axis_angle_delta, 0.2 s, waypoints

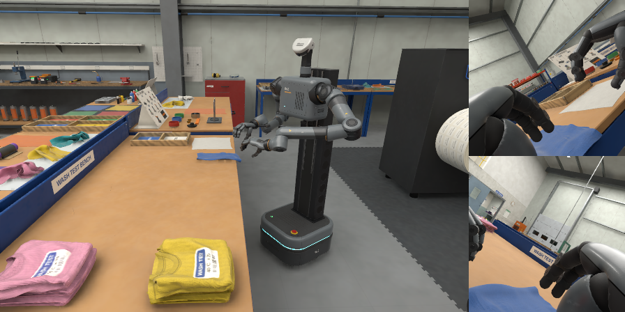R 428 -132 87, 62 18 -76, 78 0 63, 50, tips 17 13 124, 27 80 125, 6 80 125, -16 81 121. L 482 28 58, 15 -60 -79, -40 69 -60, 50, tips 17 -13 123, 27 -80 125, 6 -80 125, -16 -81 121. Base. Camera 1422 1278 606, -52 -78 -35, -83 55 1

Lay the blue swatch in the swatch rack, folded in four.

right position: -0.7 1.2 -0.8; rotation: 0.23 -0.51 -0.83 4.8; gripper: 5.2; thumb: 0.0 0.0 0.0; index: 0.0 0.1 0.0; middle: 0.0 0.0 0.0; ring: 0.0 0.0 0.0
left position: 0.0 0.2 -0.8; rotation: -0.73 -0.22 0.65 5.4; gripper: 5.2; thumb: 0.0 0.0 0.0; index: 0.0 -0.1 0.0; ring: 0.0 0.0 0.0
base: 0.0 0.0 0.0
